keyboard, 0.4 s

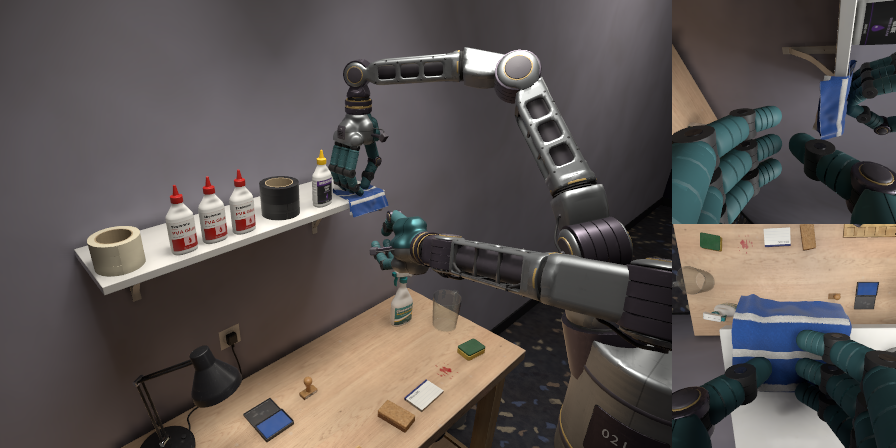R 71 501 1402, 1 100 -1, -75 0 -66, 28, tips 0 -30 232, 37 27 234, 0 27 235, -37 27 235. L 151 595 1182, -27 34 90, -9 -94 33, 8, tips 0 21 232, 37 -15 235, 0 -15 235, -37 -15 235. Camera 2103, 0 42 91, 100 1 0

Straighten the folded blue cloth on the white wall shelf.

R> a18 w20 z2 thumb 0 1 -1 L> s1 x1
